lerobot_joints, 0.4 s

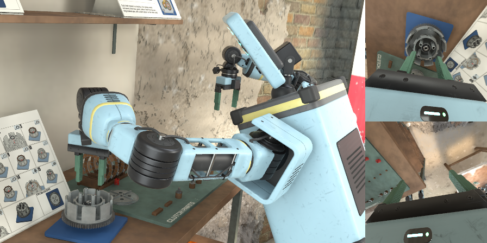R joints 142 63 -93 97 -76 107 -135, 480 -387 223, 0 0 -100, -16 -99 0, 110. L joints 138 75 -99 104 -82 100 138, 449 446 143, 0 0 -100, 94 33 0, 50. Torso joints 405. Base. Camera -344 1335 602, 50 -84 -24, -85 -53 9
{"right_j1.pos": 141.8, "right_j2.pos": 62.6, "right_j3.pos": -93.1, "right_j4.pos": 96.6, "right_j5.pos": -75.9, "right_j6.pos": 107.4, "right_j7.pos": -134.9, "right_grip.pos": 100, "left_j1.pos": 137.8, "left_j2.pos": 75.3, "left_j3.pos": -98.7, "left_j4.pos": 104.0, "left_j5.pos": -81.9, "left_j6.pos": 100.0, "left_j7.pos": 138.3, "left_grip.pos": 46, "t1.pos": 405.3, "forward.pos": 0.0, "left.pos": 0.0, "turn_left.pos": 0.0}

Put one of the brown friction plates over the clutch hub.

{"right_j1.pos": 141.8, "right_j2.pos": 62.6, "right_j3.pos": -93.1, "right_j4.pos": 96.6, "right_j5.pos": -75.9, "right_j6.pos": 107.4, "right_j7.pos": -134.9, "right_grip.pos": 100, "left_j1.pos": 136.0, "left_j2.pos": 69.3, "left_j3.pos": -98.1, "left_j4.pos": 100.9, "left_j5.pos": -81.4, "left_j6.pos": 98.5, "left_j7.pos": 137.7, "left_grip.pos": 46, "t1.pos": 405.4, "forward.pos": 0.0, "left.pos": 0.0, "turn_left.pos": 3.1}
